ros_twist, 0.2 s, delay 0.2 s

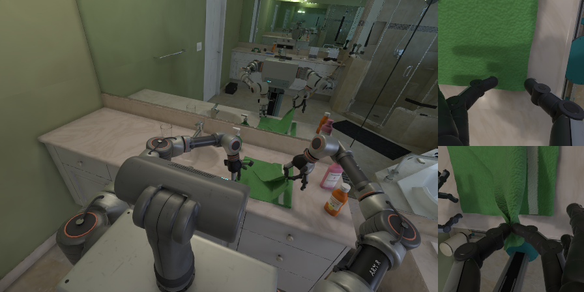R 681 -220 177, 12 32 -94, 2 -95 -33, 0, tips 0 -9 145, 23 78 145, 0 8 147, -23 78 145. L 673 14 56, 0 -26 -97, -100 0 0, 34, tips 0 27 145, 23 -101 131, 0 -25 146, -23 -103 129. Base. Camera -83 -101 795, 78 24 -57, 34 -94 7

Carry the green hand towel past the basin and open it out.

right_twist: {linear: {x: 0.000, y: 0.000, z: 0.000}, angular: {x: 0.00, y: 0.00, z: 0.00}}
right_gripper: {position: 0.000}
right_thumb: {thumb_x: 0.000, thumb_y: 0.000, thumb_z: 0.000}
right_index: {index_x: 0.000, index_y: 0.000, index_z: 0.000}
right_middle: {middle_x: 0.000, middle_y: 0.000, middle_z: 0.000}
right_ring: {ring_x: 0.000, ring_y: 0.000, ring_z: 0.000}
left_twist: {linear: {x: -0.001, y: 0.001, z: -0.014}, angular: {x: -0.03, y: -0.02, z: -0.01}}
left_gripper: {position: 0.034}
left_thumb: {thumb_x: 0.000, thumb_y: 0.000, thumb_z: 0.000}
left_index: {index_x: 0.000, index_y: 0.000, index_z: 0.000}
left_middle: {middle_x: 0.000, middle_y: 0.000, middle_z: 0.000}
left_ring: {ring_x: 0.000, ring_y: 0.000, ring_z: 0.000}
cmd_vel: {linear: {x: 0.000, y: 0.000}, angular: {z: 0.00}}
